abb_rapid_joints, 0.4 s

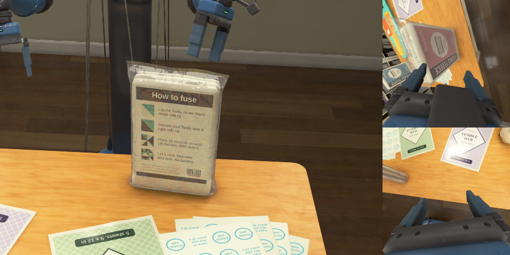R joints 5 30 94 12 -98 164, 670 -221 1146, 43 18 -88, 28 -96 -5, 94. L joints 11 37 97 18 -111 -126, 665 262 1229, 42 -22 -88, -72 52 -47, 94. Torso joints 830. Camera 1923 218 1867, -83 2 -56, -2 100 5
T_ROB_R: MoveAbsJ [5.2,29.6,94.3,12.5,-98.5,163.6], vmax, fine, tool0;
T_ROB_R: g_MoveTo 94.0;
T_ROB_L: MoveAbsJ [11.0,37.4,97.2,18.5,-111.1,-125.7], vmax, fine, tool0;
T_ROB_L: g_MoveTo 94.0;
Set_torso [830.3];

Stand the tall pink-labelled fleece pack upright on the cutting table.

T_ROB_R: MoveAbsJ [5.2,29.5,94.5,12.5,-98.6,163.6], vmax, fine, tool0;
T_ROB_L: MoveAbsJ [14.5,48.5,78.0,23.0,-106.7,-104.6], vmax, fine, tool0;
